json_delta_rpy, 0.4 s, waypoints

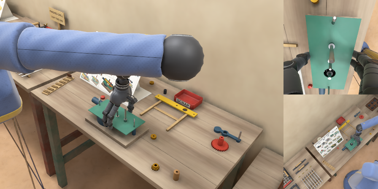R 545 -259 69, -1 11 -99, -99 -14 -1, 121, tips 0 -72 177, 15 71 178, -15 72 178. Base. Camera -59 -1086 889, 55 62 -56, 76 -65 4

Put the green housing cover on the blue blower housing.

{"arm": {"position": {"x": 0.1, "y": -0.2, "z": -1.0}, "rotation": {"roll": 0.1, "pitch": 0.1, "yaw": 0.0}, "grip": 0.82, "thumb": {"thumb_x": 0.0, "thumb_y": -3.1, "thumb_z": 0.0}, "index": {"index_x": 0.0, "index_y": 2.8, "index_z": -0.2}, "middle": {"middle_x": 0.0, "middle_y": 2.8, "middle_z": -0.2}}}
